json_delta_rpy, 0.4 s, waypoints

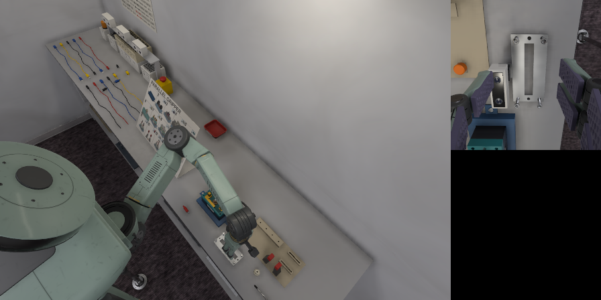R 483 -285 117, 0 0 -100, -99 11 0, 65. Base. Camera 232 -424 1094, 45 39 -81, 68 -73 3

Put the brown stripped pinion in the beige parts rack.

{"arm": {"position": {"x": 32.9, "y": 72.2, "z": 22.3}, "rotation": {"roll": 0.2, "pitch": 0.4, "yaw": -0.1}, "grip": 0.40}, "base": {"forward": 0.0, "left": 0.1, "turn_left": 0.0}}
